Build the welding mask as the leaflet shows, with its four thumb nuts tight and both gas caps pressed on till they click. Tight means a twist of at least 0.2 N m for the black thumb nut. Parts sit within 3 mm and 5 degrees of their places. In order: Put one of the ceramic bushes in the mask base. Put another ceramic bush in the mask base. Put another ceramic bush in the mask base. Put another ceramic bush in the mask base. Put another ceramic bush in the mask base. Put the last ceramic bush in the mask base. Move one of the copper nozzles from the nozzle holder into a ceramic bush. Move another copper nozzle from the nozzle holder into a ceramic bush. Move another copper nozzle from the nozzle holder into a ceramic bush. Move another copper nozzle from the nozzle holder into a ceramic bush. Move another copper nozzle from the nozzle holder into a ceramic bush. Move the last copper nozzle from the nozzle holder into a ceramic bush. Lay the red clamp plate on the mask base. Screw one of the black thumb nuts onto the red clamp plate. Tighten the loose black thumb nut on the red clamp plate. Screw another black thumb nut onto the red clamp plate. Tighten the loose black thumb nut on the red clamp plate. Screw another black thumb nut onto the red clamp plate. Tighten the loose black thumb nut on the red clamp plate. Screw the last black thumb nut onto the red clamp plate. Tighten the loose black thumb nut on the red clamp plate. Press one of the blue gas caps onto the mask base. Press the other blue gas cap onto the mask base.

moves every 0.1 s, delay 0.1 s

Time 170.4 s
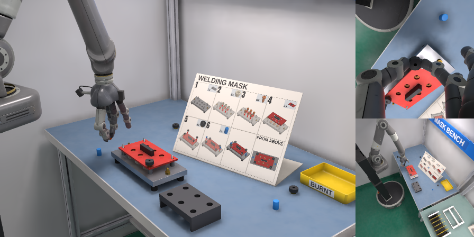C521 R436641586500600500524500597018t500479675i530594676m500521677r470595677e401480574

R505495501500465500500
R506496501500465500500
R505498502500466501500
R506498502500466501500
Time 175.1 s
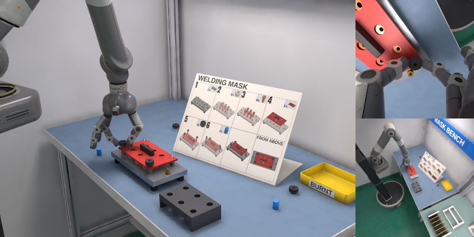C521 R446650588500600500400500508024t500476675i530594676m500523677r470595677e423488561

Rt500496500i500504498m500503500r500504498
Ri500510495r500510495
Rt500497500i500516492m500502500r500517491
Ri500521488r500516490
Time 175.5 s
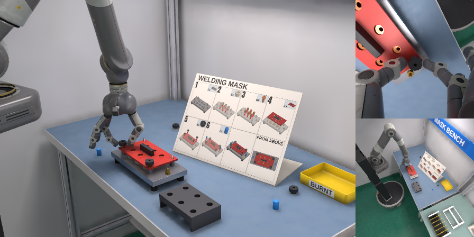C521 R446650588500600500400500508030t500472675i530600673m500526677r470601674e423489562

R500499500i500515490m500501501r500514490
R497495500t500498501i500513490m500501501
R493491499t500499500i500508493r500508494
R488494493i500507495
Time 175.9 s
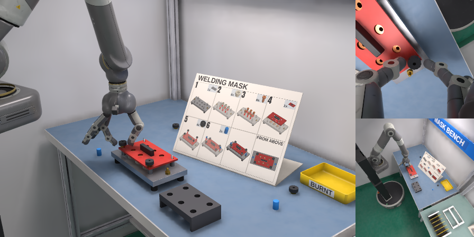C521 R446648588500600500400500508034t500470676i530619661m500528678r470612667e422488561

R485498487r500507494
R481500488r500505496
R478501495t500502500r500505496
R479501507t500503500r500505496
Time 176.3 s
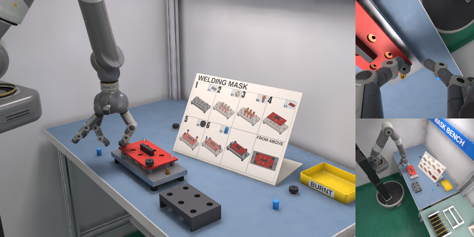C521 R439647584500600500400500508037t500467676i530625657m500528678r470618663e418485560

R484501516r500505496
R494501524t500504500
R505501527t500502500
R514501519t500499500r500503498
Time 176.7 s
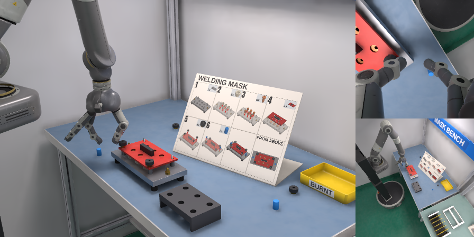C521 R434647590500600500400500509033t500472676i530625657m500528678r470622659e415484565

R520501509
R522501498t500495501
R519501489t500493502r500501499
R511501481t500493502
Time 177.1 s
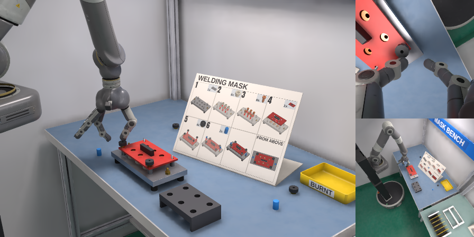C521 R441647594500600500400500508030t500475674i530625657m500528678r470624657e418486565

R503501477t500493502
R493502478t500494501
R485502483
R479501492
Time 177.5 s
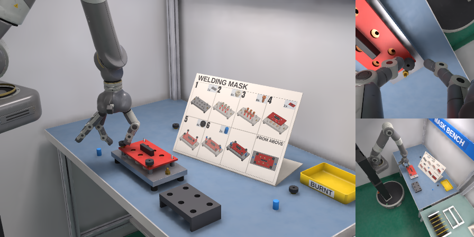C521 R442647585500600500400500508039t500466677i530625657m500528678r470625657e420486560

R478500503t500502500
R483501513t500504500
R490501521
R502501527t500506499e500504515
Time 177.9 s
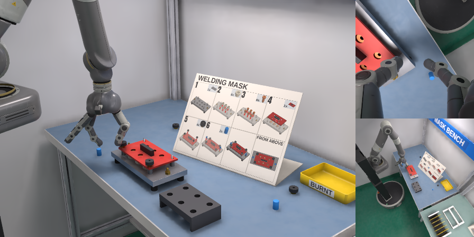C521 R434647585500600499401500510039t500466676i530625657m500528678r470625657e416484563

R513502527e505506510
R519502514
R523501502
R520500491t500496501
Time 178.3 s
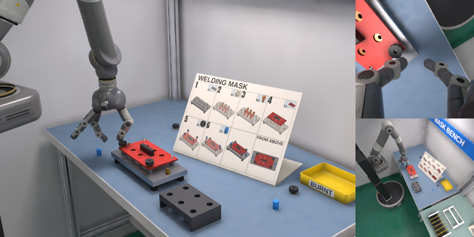C521 R438648594500600499400500508031t500474675i530625657m500528678r470625657e416486567

R514501483t500495502
R505501478t500494502
R496502477t500494502
R487502482
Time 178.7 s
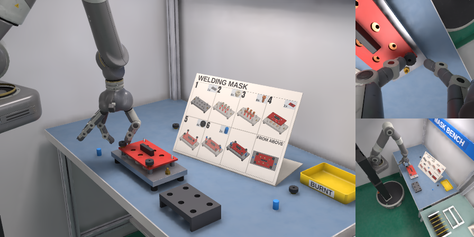C521 R443647588500600500400500508035t500470676i530625657m500528678r470625657e419486562

R481502489
R479501500t500501500
R480500510t500503499
R487501519t500505499
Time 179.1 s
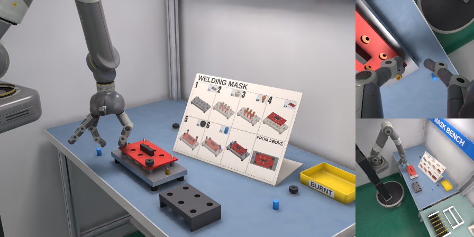C521 R436648584500600500400500509040t500464677i530625657m500528678r470625657e417484561

R497501526t500505499
R510501528t500503499
R517502518
R521501504
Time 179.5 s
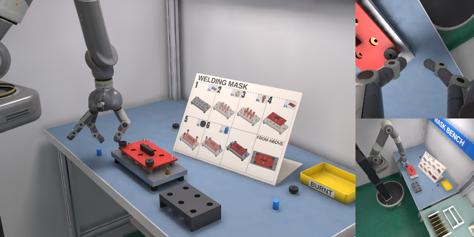C521 R435648593500600499400500509031t500473675i530625657m500528678r470625657e415485567

R522500495t500496502
R515501486t500496502
R509501481t500494502
R503501485
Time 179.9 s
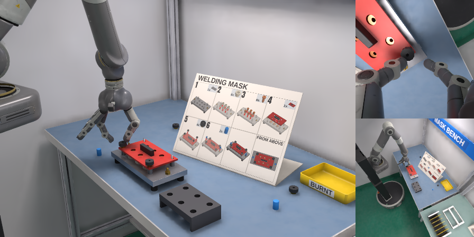C521 R443647591500600500400500508032t500472675i530625657m500528678r470625657e419487564

Rt500496501
Rt500497501
hold
R499501498t500499500
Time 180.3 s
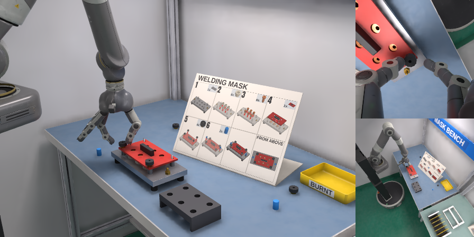C521 R444648589500600500400500508037t500468676i530625657m500528678r470625657e420486561

R495501491
R490501485t500501500
R483500488
R478500497t500504499
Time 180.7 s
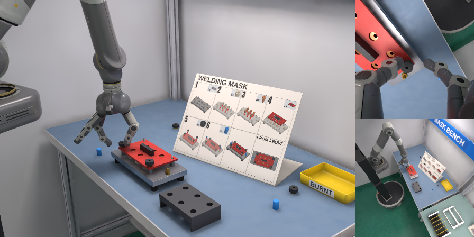C521 R441648584500600500400500508038t500466677i530625657m500528678r470625657e420486560

R480500509
R485501518t500505499
R496501525t500504499
R507501527
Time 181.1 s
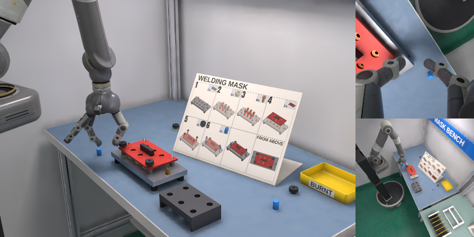C521 R433648587500600500400500509034t500471676i530625657m500528678r470625657e415484564

R516501517
R522500507t500498501
R523500495t500496502
R518500485t500495502
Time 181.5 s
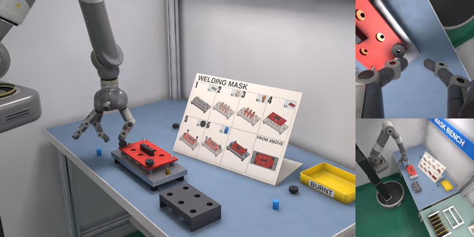C521 R440648594500600500400500508030t500474675i530625657m500528678r470625657e418486566

R509501479t500494502
R499501476t500494501
R488502479t500495501
R481502486
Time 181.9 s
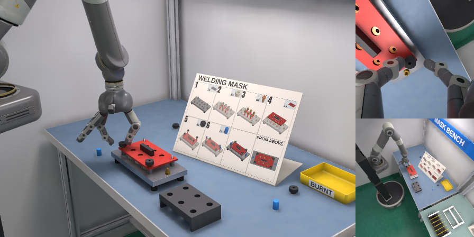C521 R443648586500600500400500508037t500468676i530625657m500528678r470625657e420486561

R478500497
R478500507t500503500
R485500518t500505499
R495501525t500505499
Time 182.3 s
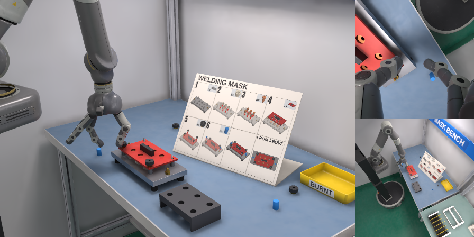C521 R434648584500600499400500509040t500465677i530625657m500528678r470625657e416484562

R509501529t500504499e502505512
R516501520
R522500507
R523501495t500497501
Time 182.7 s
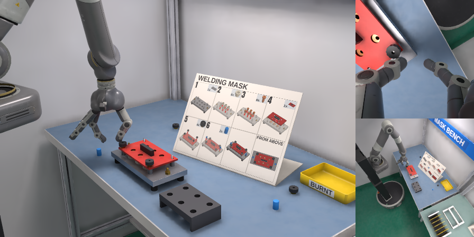C521 R437648594500600499400500508032t500472675i530625657m500528678r470625657e416486568

R517501486t500496501
R511502480t500495502
R508504484t500494502
R507506492
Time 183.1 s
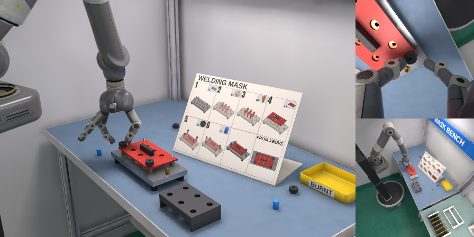C521 R444648589500600500400500508034t500471676i530625657m500528678r470625657e420487563

R505505498
Rt500500499
Rt500501499
Rt500502499
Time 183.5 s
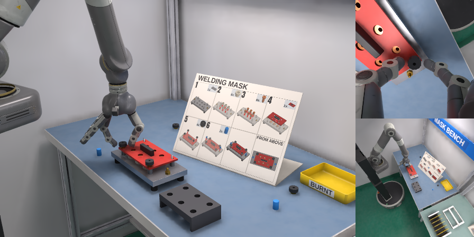C521 R446650588500600500400500508036t500468676i530625657m500528678r470625657e423488562

R500500500500497500500
R500500500500481500500
R500499500500463500500
R500499500500456500500
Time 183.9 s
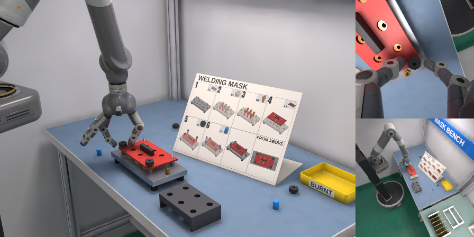C521 R446650588500600500401500487035t500469676i530625657m500528678r470625657e423489561

R500500500500458500500
R500500500500475500500
R500500500500492500500
hold
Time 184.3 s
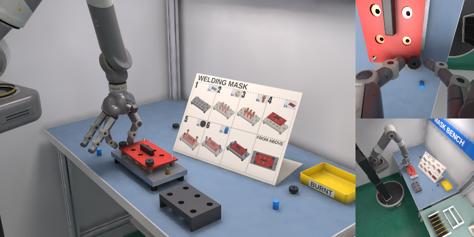C521 R446650588500600499419500442035t500469676i530625657m500528678r470625657e426489556

hold
Rt500504500m500495500
R500501501t500505500
Rm500495500
R500501500t500505500m500494500
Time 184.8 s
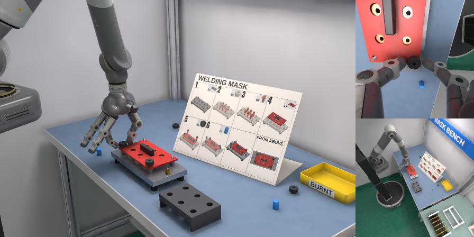C521 R446650588500600500419500442030t500472676i530625657m500525678r470625657e426490556

Rt500505500m500495500
R500501500500504500500t500499500m500499499
R500501500500523500500t500510496i500498502m500484493r500497503
R500501500500543500500t500520492i500495505m500468485r500493506
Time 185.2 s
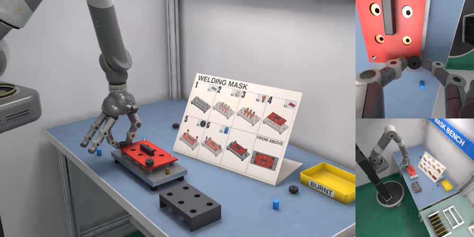C521 R446650588500600500417500444024t500475676i530625657m500522679r470625657e426490557

R500500501500552500500t500529487i500492507m500458477e491497518
R500500500500554500500i500492507m500460479r500492506
R500500500500553499500i500492506r500492506
R500499500500553500500i500492506m500460479r500492506
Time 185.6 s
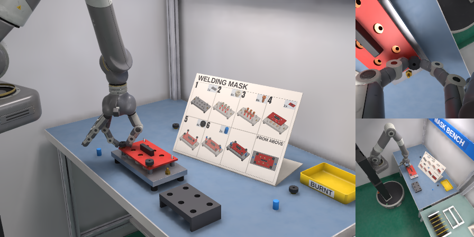C521 R446651588499600500401500515019t500477675i530618663m500519677r470618663e423489563

R500499500500553500500i500493505r500492505
R500499500500554500500i500493505r500492505
R500500500500554500500i500496503r500492505
R500500500500554500500r500492505
